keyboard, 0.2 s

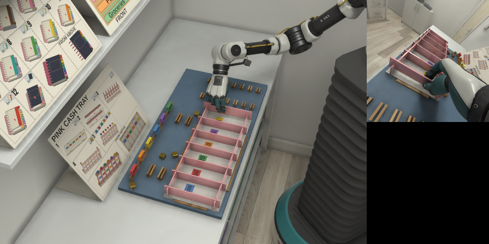R 129 1194 1291, 8 98 -16, -31 -12 -94, 0, tips 15 38 124, 23 53 125, 7 52 125, -10 43 56, -22 42 51. Base. Camera 1261, -2 70 71, 100 2 0

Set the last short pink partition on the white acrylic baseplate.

> f5
